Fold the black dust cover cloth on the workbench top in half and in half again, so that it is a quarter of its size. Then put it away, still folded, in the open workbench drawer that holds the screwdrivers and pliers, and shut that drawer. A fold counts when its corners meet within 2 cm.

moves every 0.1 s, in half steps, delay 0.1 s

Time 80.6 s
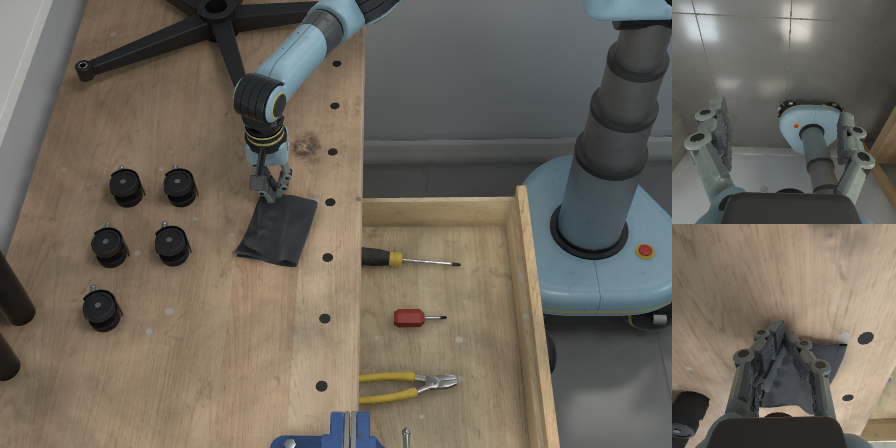C553 R459795492499600500600501492000e501741559 L694790424500600502400500504104e697758498

R494466450500500498523
R492480427
R492486417502500500508
R495488422
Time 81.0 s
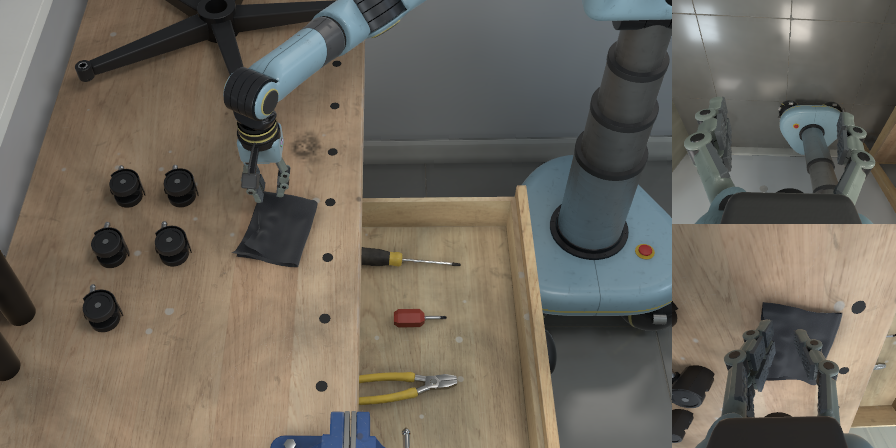C553 R456788480501600499600499492025e509740537 L694790424500600502400500504104e697758498

R497490434
R497492463
L500498502
hold
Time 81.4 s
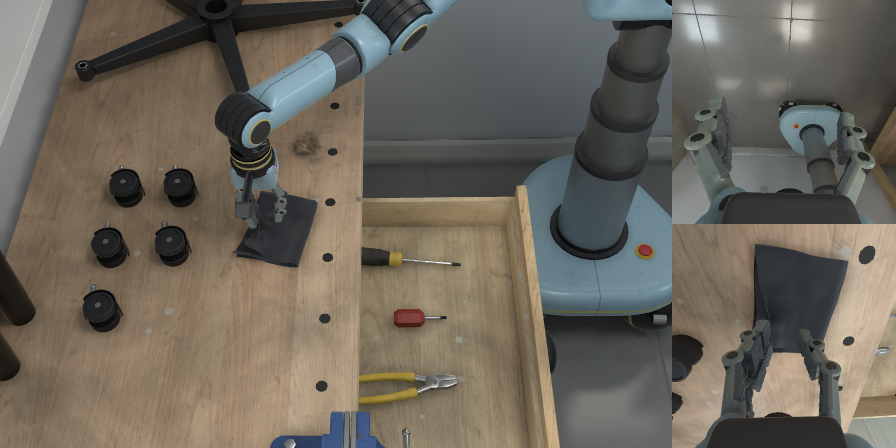C553 R456787469501600500600499492029e514729523 L694790424500600502400500504104e697758498

R498500498
R500500498
R498500498498496502500
R485508495495476505500
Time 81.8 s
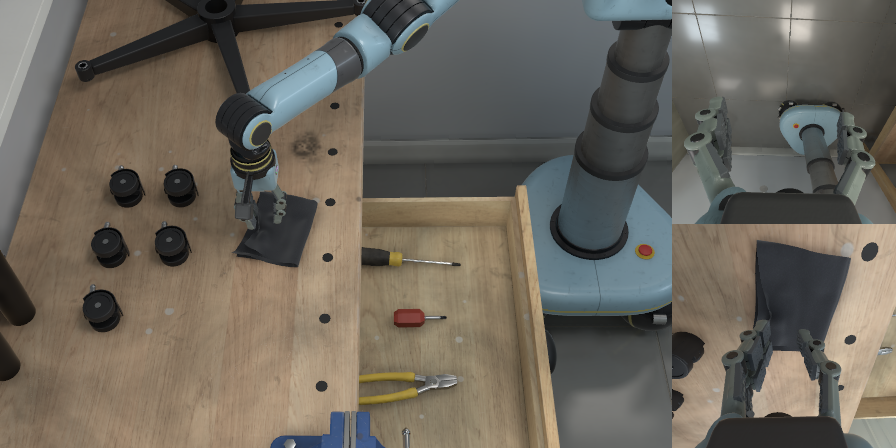C553 R456787469500600500600500493029e514730523 L694790424500600502400500504104e697758498

R472518488492454511500
R467526483491446516500
R469530484492452519500
R480530490493470513500
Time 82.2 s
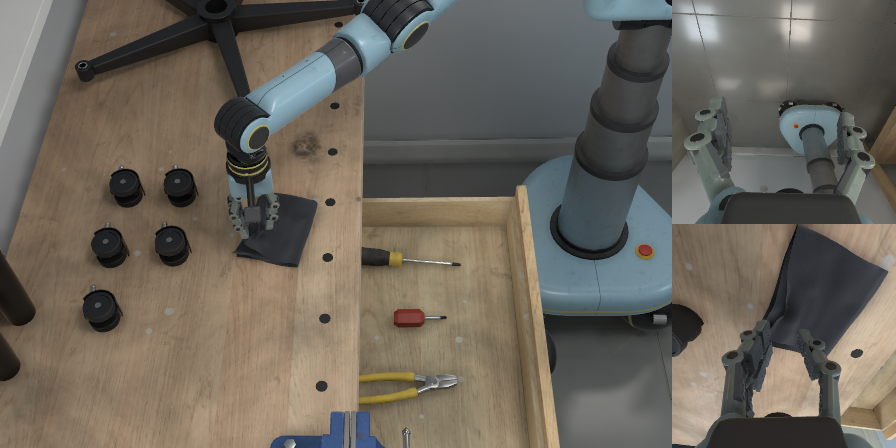C553 R449792466491599493595511528029e514728523 L694790424500600502400500504104e697758498

R491528496495486507500
R496522499497496504500
R500516500
hold
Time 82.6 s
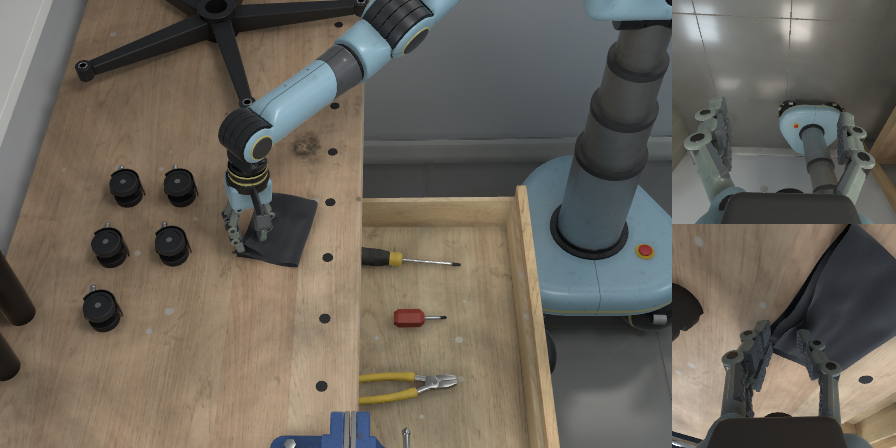C553 R448797466488599490593514533029e514731523 L694790424500600502400500504104e697758498

R500500500500500502497
hold
hold
hold
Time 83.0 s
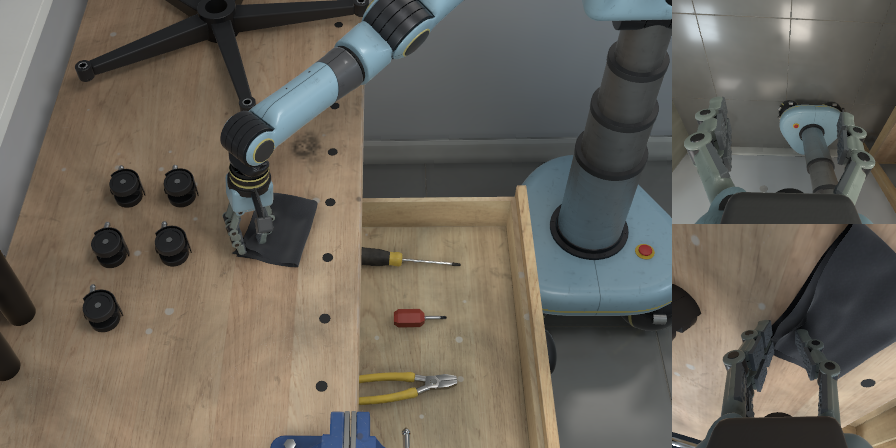C553 R448798465488599490593515533026e514732524 L694790424500600502400500504104e697758498

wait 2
R504500503500500498490
R505502503500500498490
R507502504502500498490
R507502504503500496490
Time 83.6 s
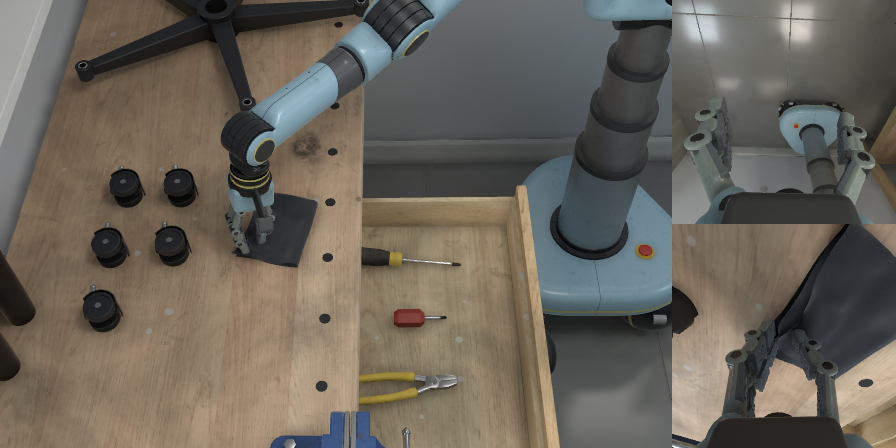C553 R449798466489599491593514533016e514733524 L694790424500600502400500504104e697758498

R507502504
R507500504502500498495
R507500504503500496500
R508500502
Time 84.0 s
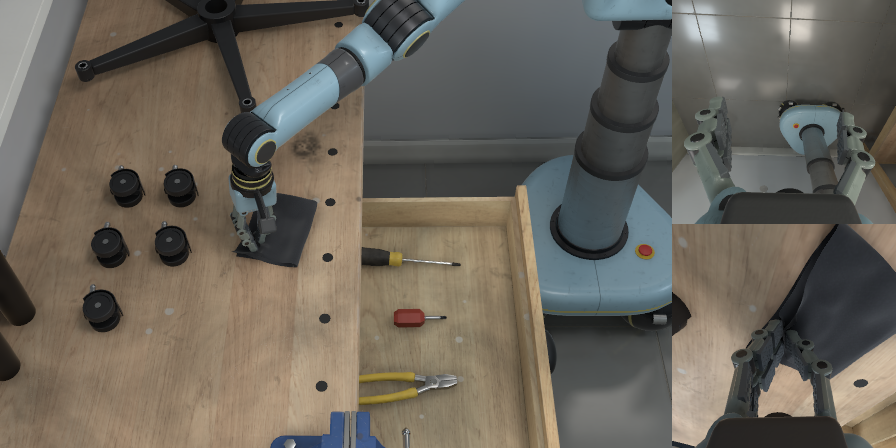C553 R451798466491599492594511533003e515732524 L694790424500600502400500504104e697758498

hold
R500498502
R500494502
R498490500
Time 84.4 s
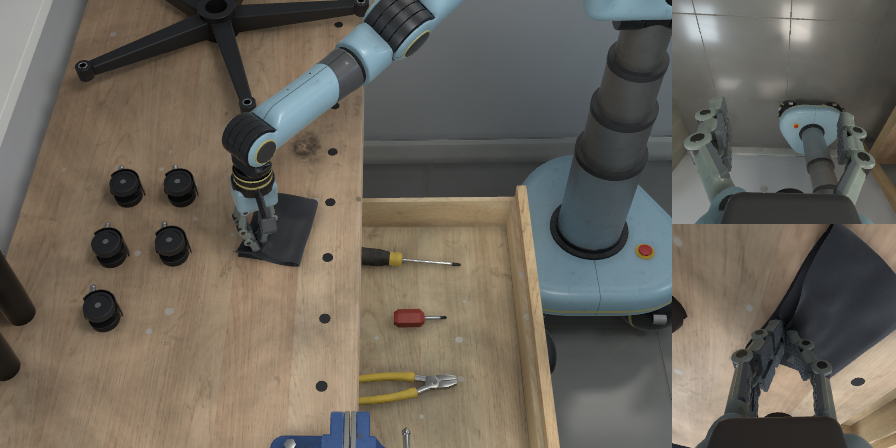C553 R451798467491599493594511533003e514733524 L694790424500600502400500504104e697758498

R495488497500500502500
R493488493497500504500
R492492490495500505500
R489496492495500505500
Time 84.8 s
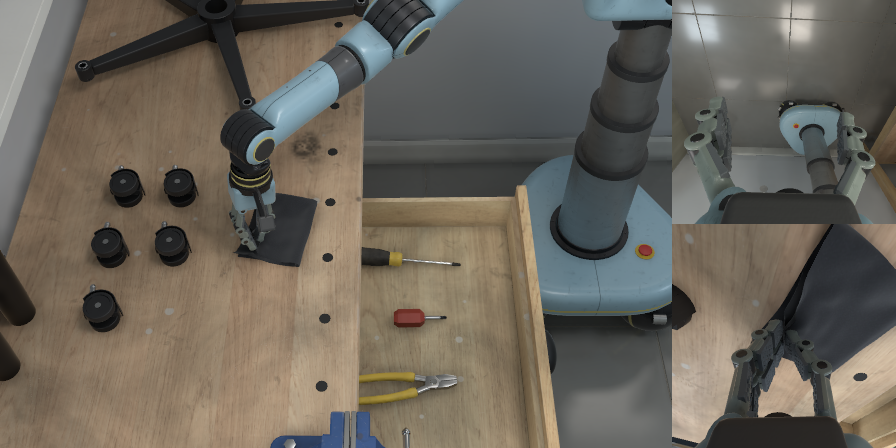C553 R449796465489599490593514533003e514732524 L694790424500600502400500504104e697758498

R493498496497500504500
hold
hold
hold
R500502500500500500503
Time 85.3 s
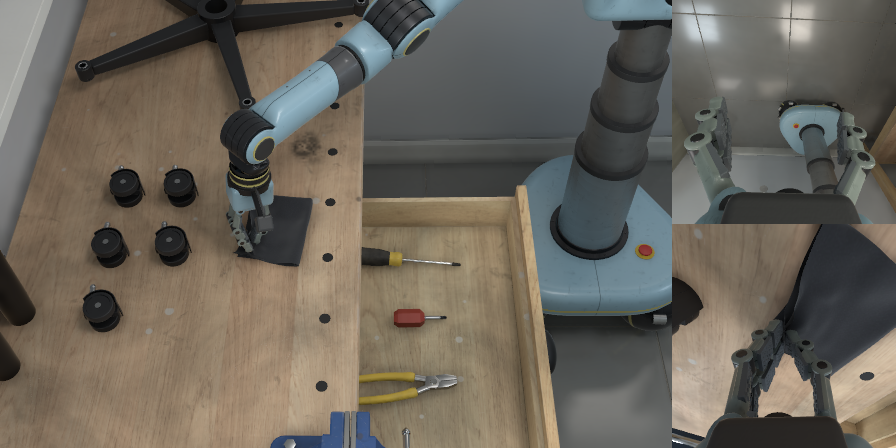C553 R449796464488599489593515533003e514732523 L694790424500600502400500504104e697758498

R500506500500500500511
R498502500500500502500
R496498499498500502516
R496496499498500502500
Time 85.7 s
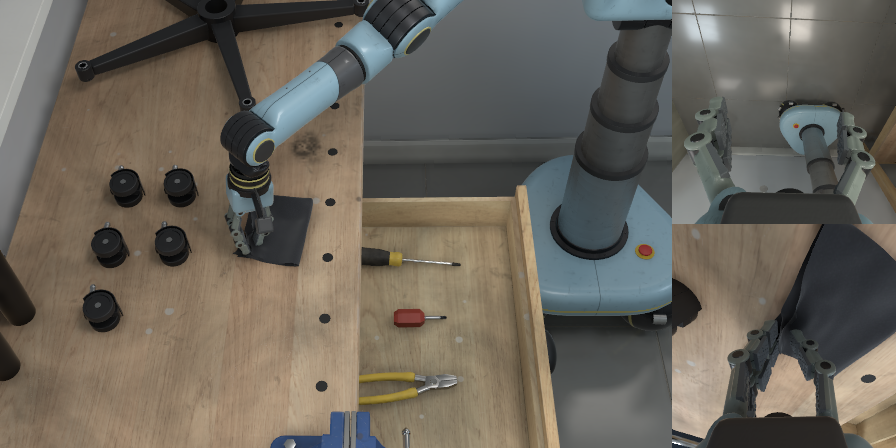C553 R448797464487599489593516533016e515731523 L694790424500600502400500504104e697758498

R498494500500500502510
R498486500500500500500
R502476502500502498500
R510468512506512491500
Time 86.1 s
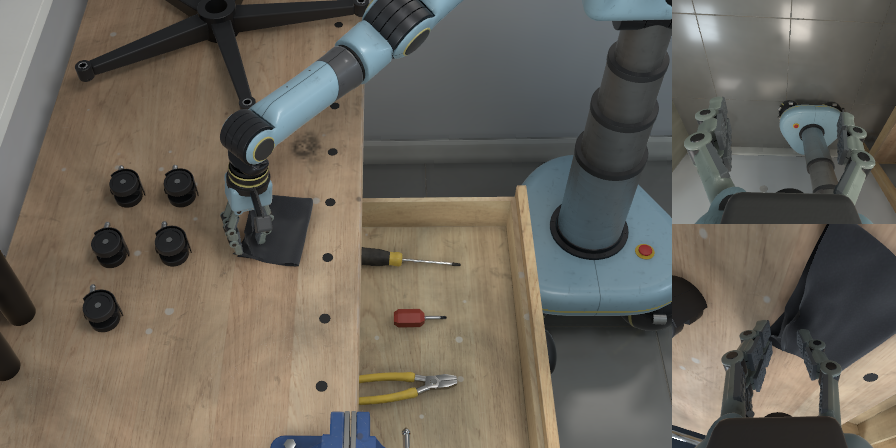C553 R448794464487599489593516532030e514731524 L694790424500600502400500504104e697758498

R520466522509522485500
R526470524511526484500
R524482525511526484500
R517490516506516489500
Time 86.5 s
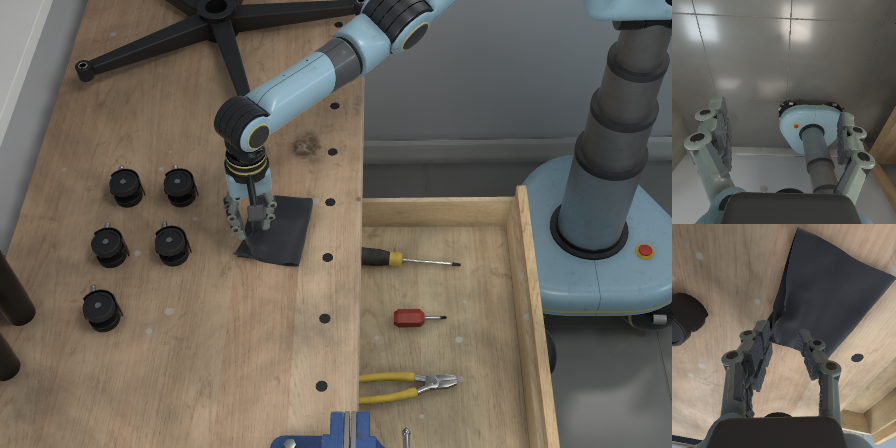C553 R451788468496600496598505518030e514725522 L694790424500600502400500504104e697758498

R509496508503506496500
hold
hold
R501506494500490502484
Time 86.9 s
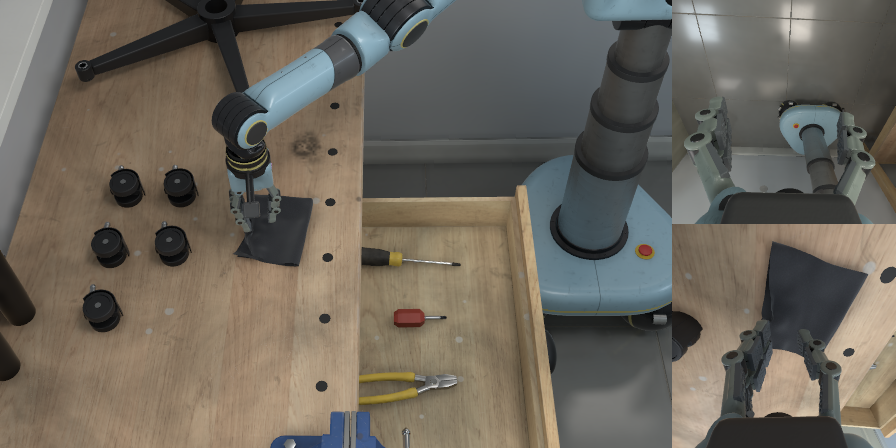C553 R453788469498600499599502513030e514727523 L694790424500600502400500504104e697758498

R503514486497482504470
R505518485497478504500
R501522486497478505500
R496528489495486507500
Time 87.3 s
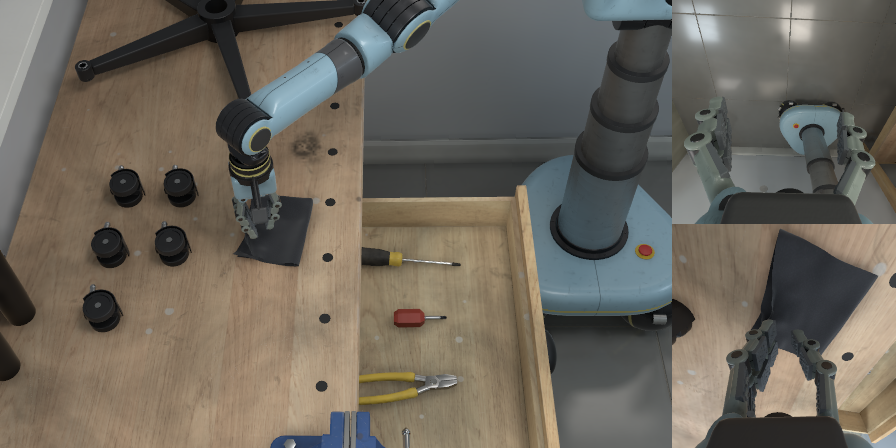C553 R454791467496600497596504526004e515728521 L694790424500600502400500504104e697758498

R489532492492494509500
R481524494492498509500
R475510493492500509500
R473500491492500511500
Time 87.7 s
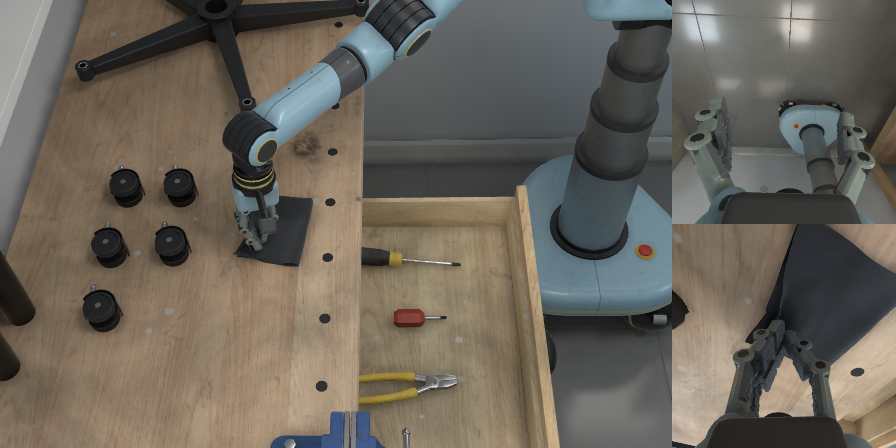C553 R450797465491599492595512530000e515730522 L694790424500600502400500504104e697758498

R473500493491500513500
R477504493492500511500
R484510497493500507500
R494508499
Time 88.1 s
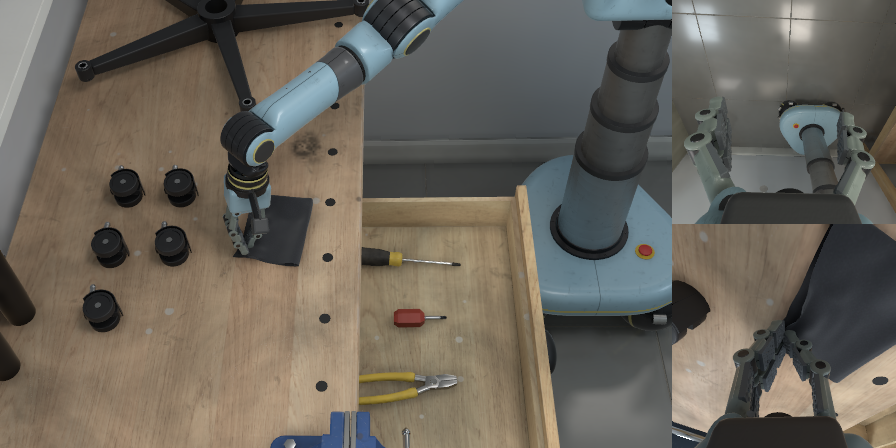C553 R445798463483598486593520529000e514732524 L694790424500600502400500504104e697758498

R498506500
R500502500500500502500
hold
R500498502
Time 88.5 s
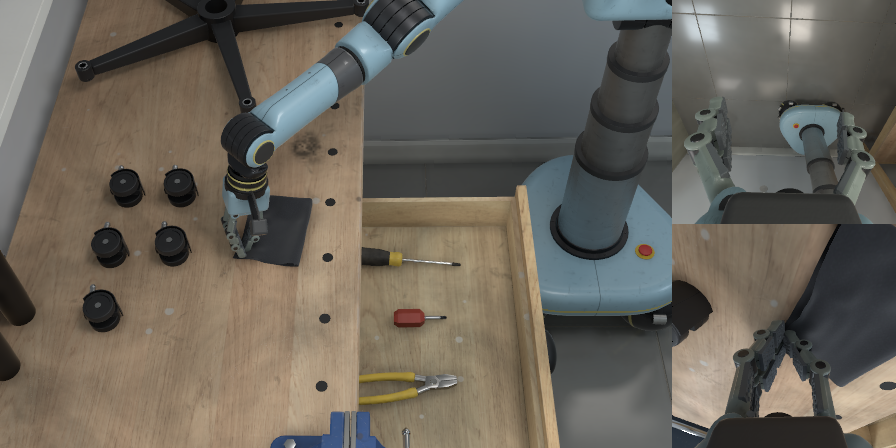C553 R445798463482597485593522529000e514734525 L694790424500600502400500504104e697758498

R500488502500500498500
R502466500503502496500
R508448502505504493518
R527454509509520485500
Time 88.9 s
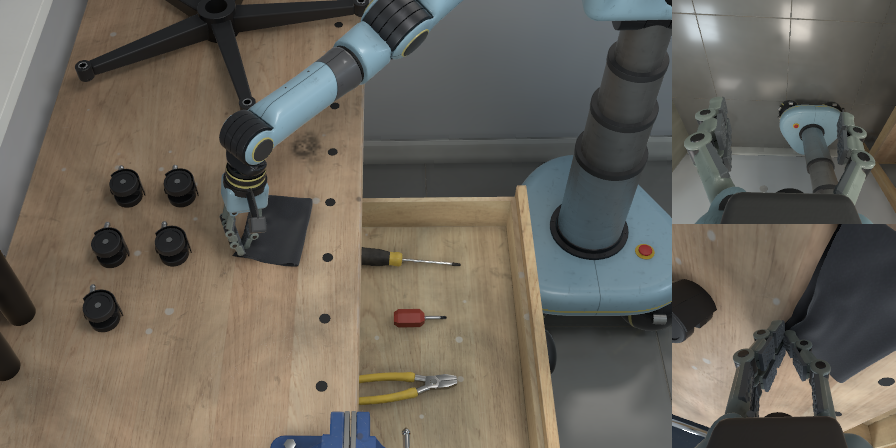C553 R445794463483598486594520529000e514729523 L694790424500600502400500504104e697758498

R546468517511536478535
R555480519513546476500
R559486522514550478527
R557486520509546485500
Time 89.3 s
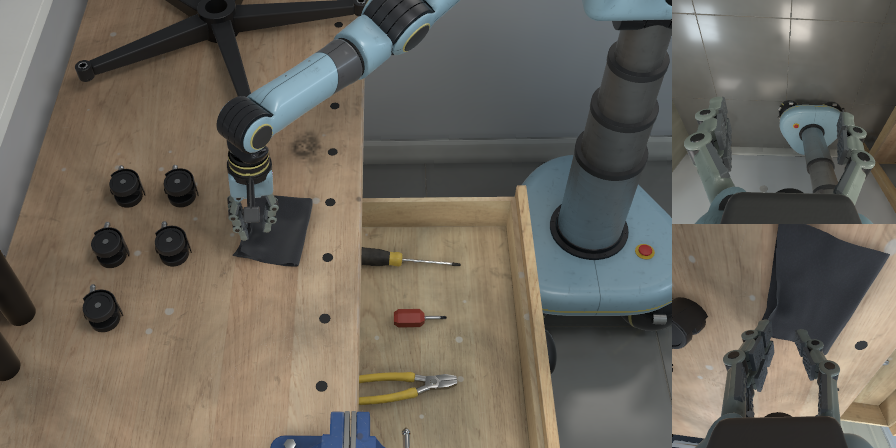C553 R456787466498600498600502498046e514731523 L694790424500600502400500504104e697758498

R549488518505538495500
R530494514502522498500
R513500507
hold
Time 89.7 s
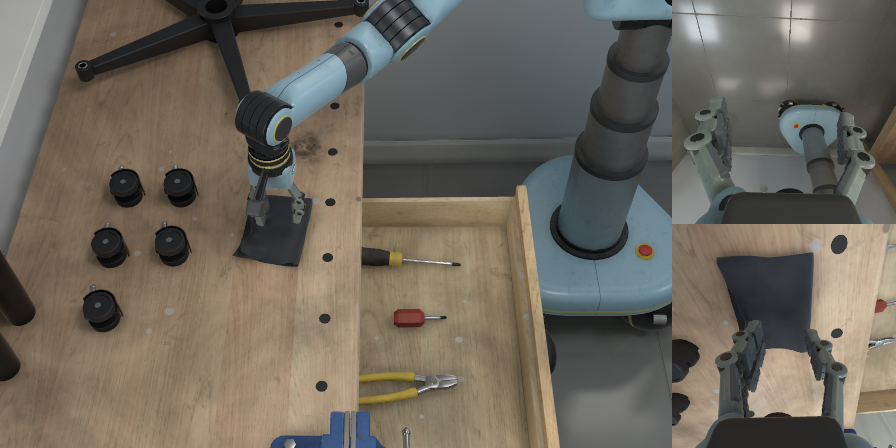C553 R463785469499600500598501480046e513740530 L694790424500600502400500504104e697758498

hold
R514522511500500502500
R527544520501500506500
R524556521503500507500
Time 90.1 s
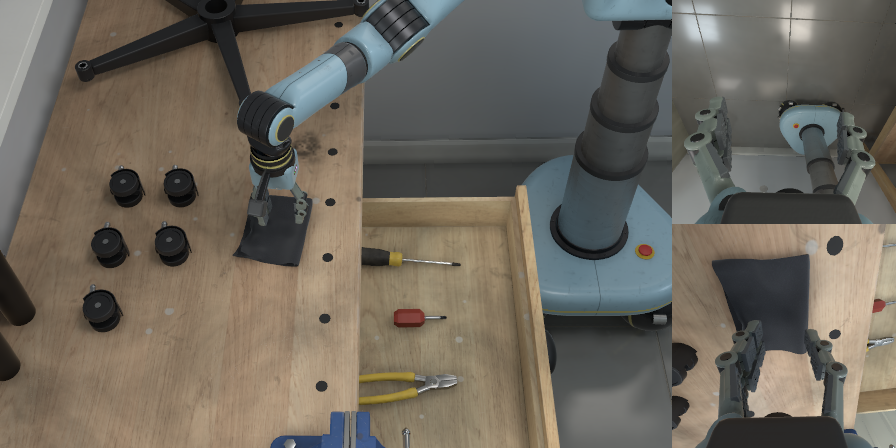C553 R466790471497600500598503480046e512745535 L694790424500600502400500504104e697758498

R518554514
R511542506
R504524503500502500500
R502510502
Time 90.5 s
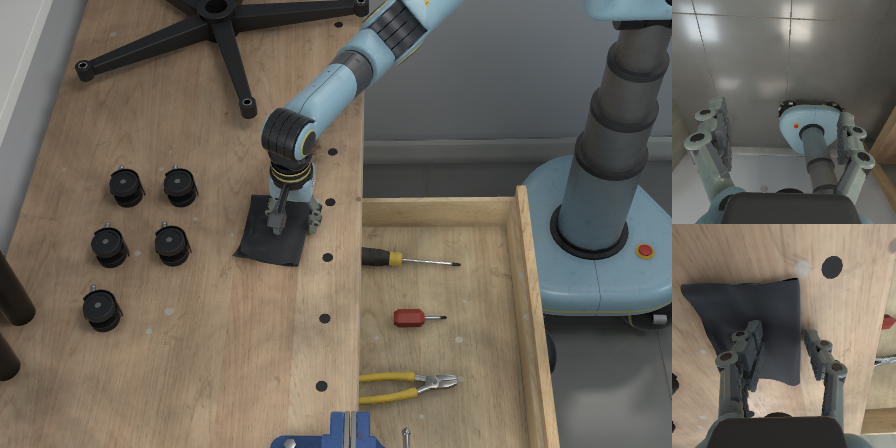C553 R468799472496600501598504480046e513750538 L694790424500600502400500504104e697758498

hold
R500504502
hold
R500504502500498500492
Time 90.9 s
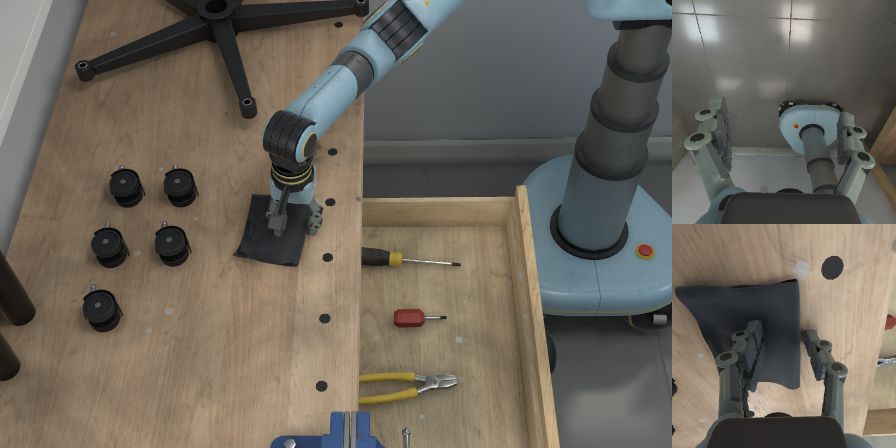C553 R468799472496600501598504479046e513750538 L694790424500600502400500504104e697758498

R495504503
R493504505500500500485
R491504504
R491504502500500500490
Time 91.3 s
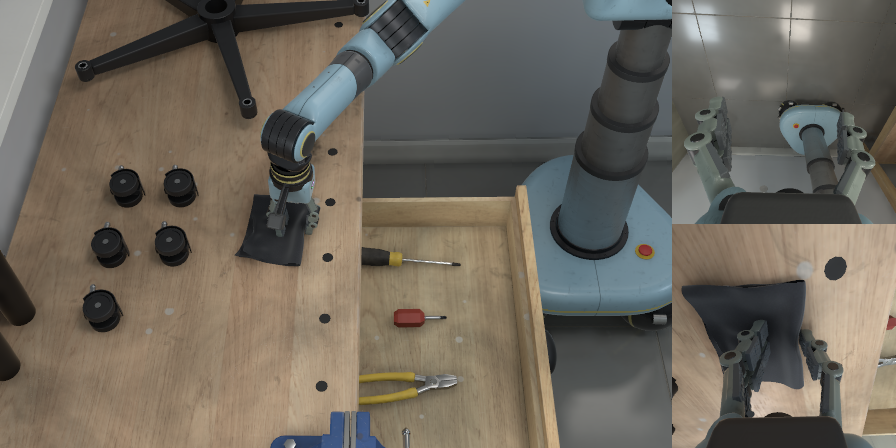C553 R467799473496600500598504480030e513750539 L694790424500600502400500504104e697758498

R491504502500500498490
R491504502500500498490
R491504502
R491506502500500498492
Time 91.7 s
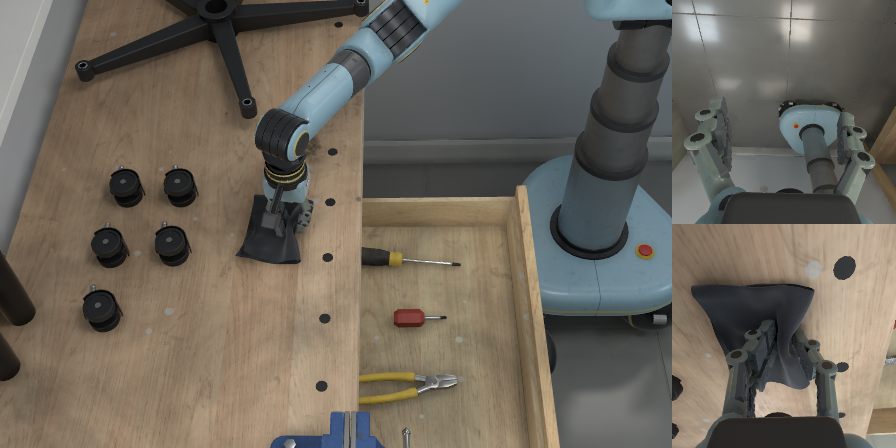C553 R465799473496600501598504480014e513748538 L694790424500600502400500504104e697758498

R491506504500500498493
R491506504501500496500
R491506504499500496500
R491506502499500496500
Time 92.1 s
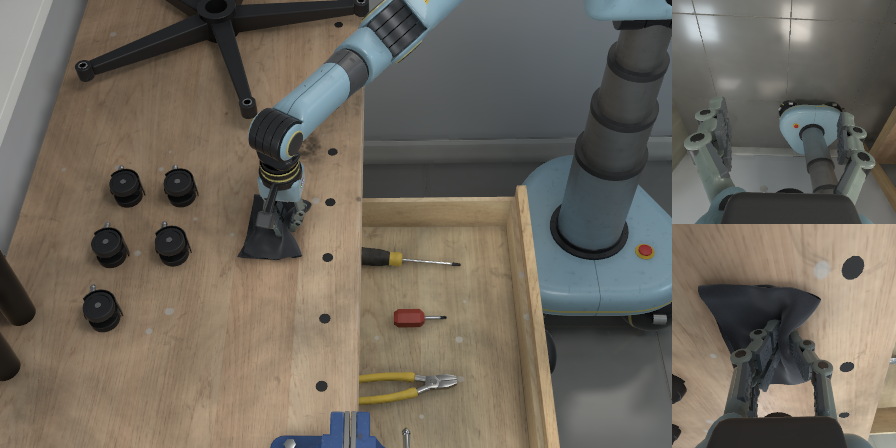C553 R463799473499600500598501479006e512747536 L694790424500600502400500504104e697758498

R495502503500500500500
R500496502501500504500
R506480499
R515460499
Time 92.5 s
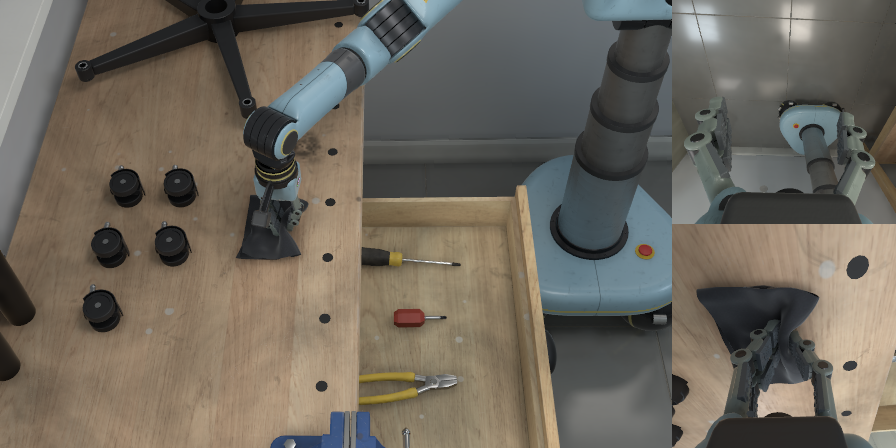C553 R463797474498600500598502479005e512747537 L694790424500600502400500504104e697758498

R519444498500500498500
R521440498501500496500
R517450497499500496500
R511468498
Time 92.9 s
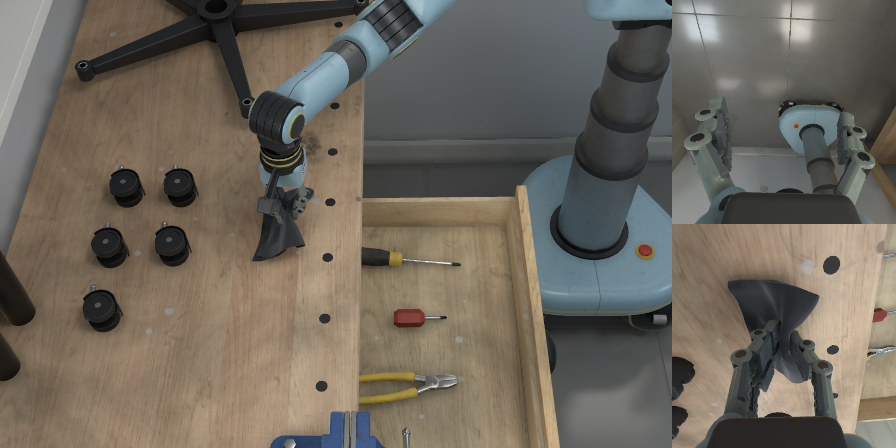C553 R467786473499600500598501479005e510745538 L694790424500600502400500504104e697758498

R504484501500500498500
R502494500
hold
hold
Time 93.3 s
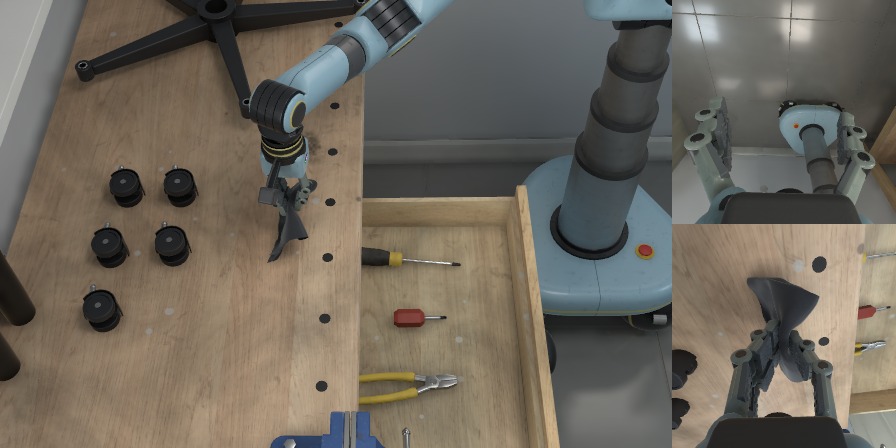C553 R468784473500600500598500479005e510744537 L694790424500600502400500504104e697758498

hold
R526492493500482500500
R552484484498464500500
R572478476496450501500
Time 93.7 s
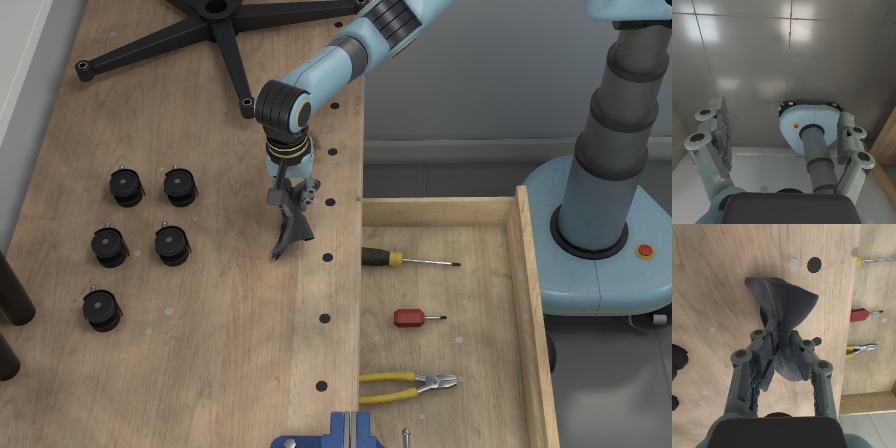C553 R473782471500600499600500493005e511746538 L694790424500600502400500504104e697758498

R583478472494442501500
R591486465490438500500
R592496457488436500500
R591506451489436502500
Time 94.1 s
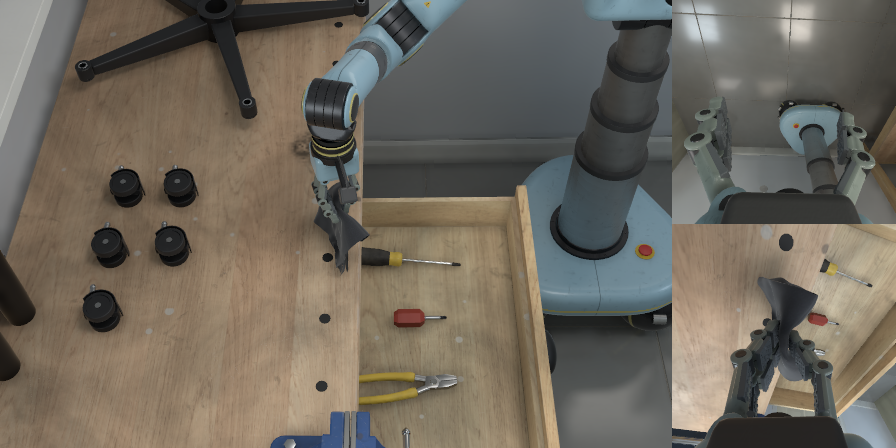C553 R495779461500600491590504543005e515752537 L694790424500600502400500504104e697758498

R592512447491438502500
R593516445491438502500
R592522447493438503500
R591532455497438504495
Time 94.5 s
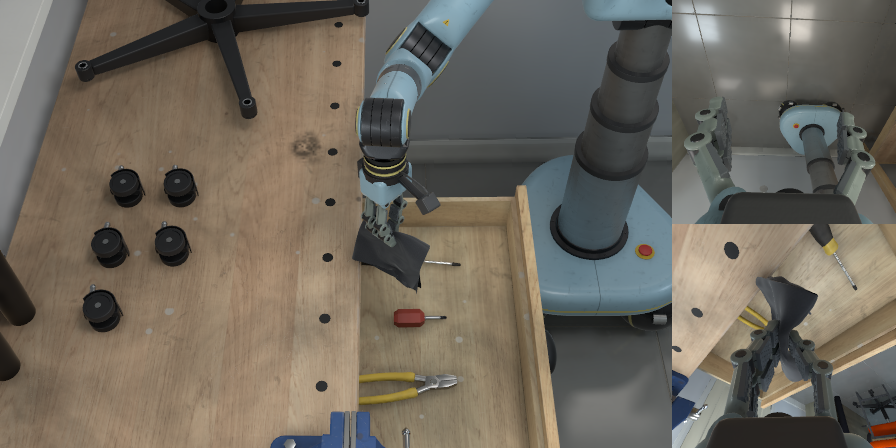C553 R512783451502599487565508575005e527759528 L694790424500600502400500504104e697758498

R589542465501438506500
R586554476505438507500
R582562486509442508500
R571568492513450507500
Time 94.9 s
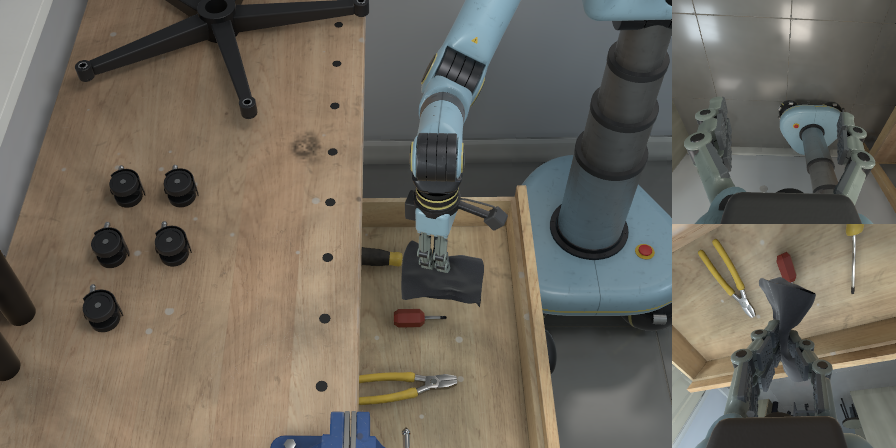C553 R531795445502600492525507597004e543767522 L694790424500600502400500504104e697758498

R558570493517460505500
R539570498511476504500
R522568502502490502500
R511564515
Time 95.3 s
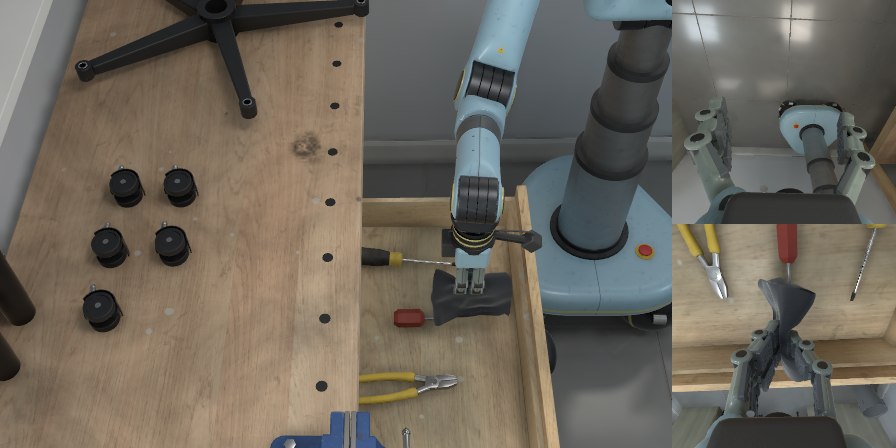C553 R540812444500600500504500600004e553771520 L694790424500600502400500504104e697758498

R505558525
R504554533500500500500
R500550539
R500544541
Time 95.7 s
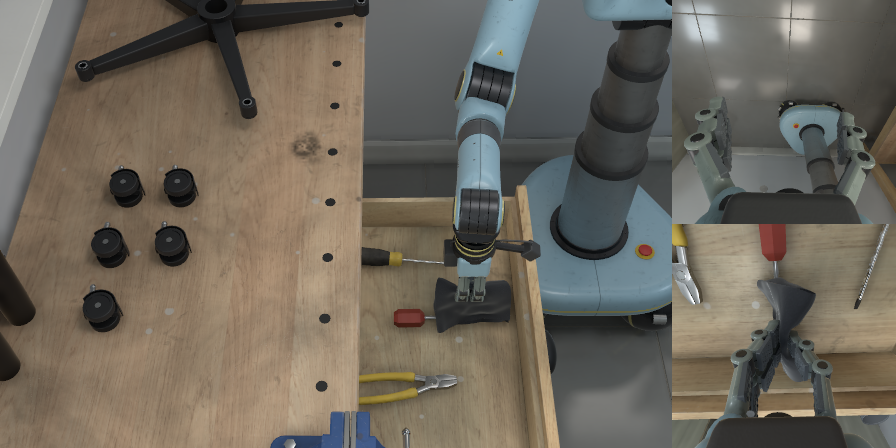C553 R541824452500600500504500600004e553777528 L694790424500600502400500504104e697758498

R502542543
R501538547
R500532549
R502528549
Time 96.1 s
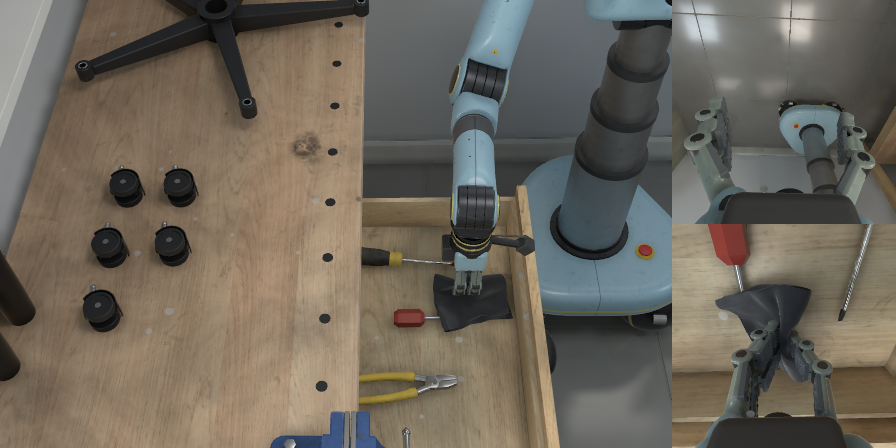C553 R541831460500600500504500600004e552783539 L694790424500600502400500504104e697758498

R503526545
R501520535
R500512522
hold
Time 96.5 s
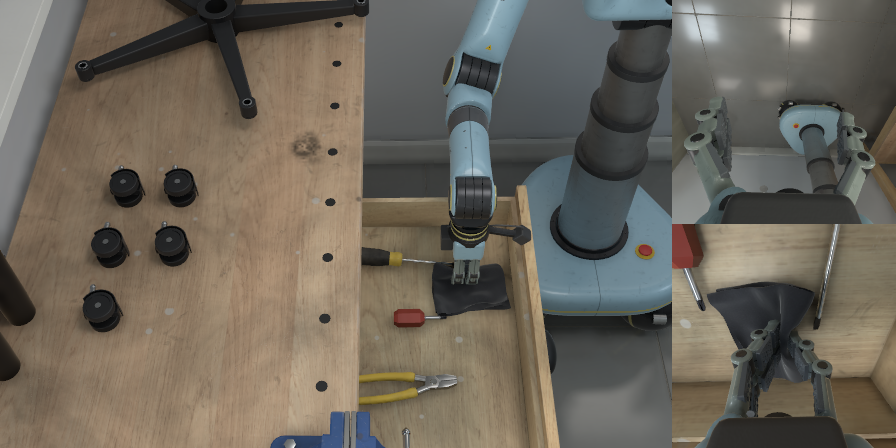C553 R542835468500600500504500600004e550786547 L694790424500600502400500504104e697758498

hold
hold
R502500502
R502500502500500500512
R500498502
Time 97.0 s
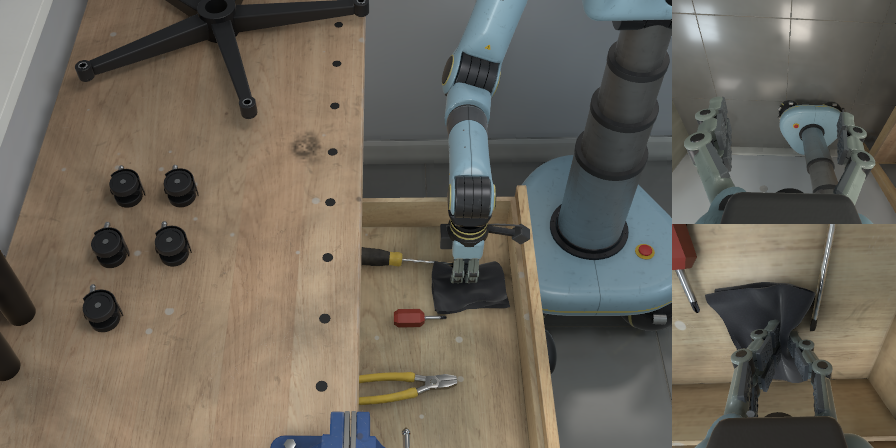C553 R542836469500600500504500600007e550786547 L694790424500600502400500504104e697758498

R500498502500500500526
R499496504
R501496506500500500521
R501494506
